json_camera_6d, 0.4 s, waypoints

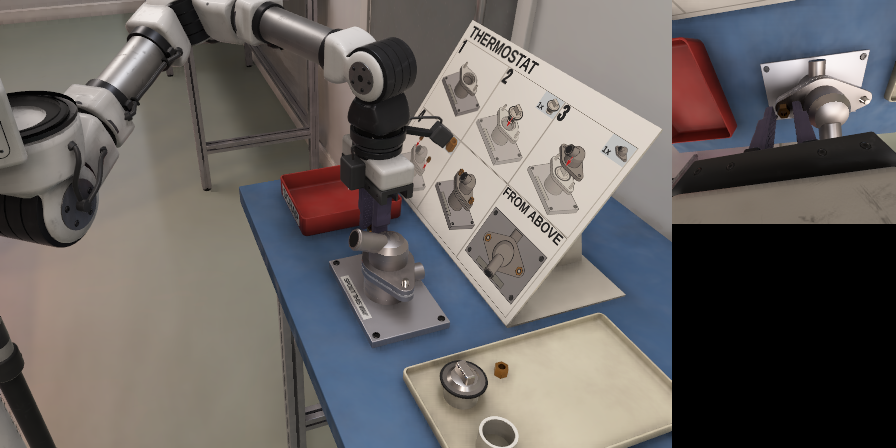R 52 3 826, 0 82 58, 43 52 -74, 24. Camera 568, 0 -81 -58
{"arm": {"position": [0.052, 0.003, 0.826], "rotation": [0.903, -0.244, 0.353, 0.429, 0.523, -0.736], "gripper": 0.024}}

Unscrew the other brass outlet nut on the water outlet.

{"arm": {"position": [0.052, 0.003, 0.826], "rotation": [0.857, 0.308, -0.414, -0.516, 0.492, -0.701], "gripper": 0.024}}
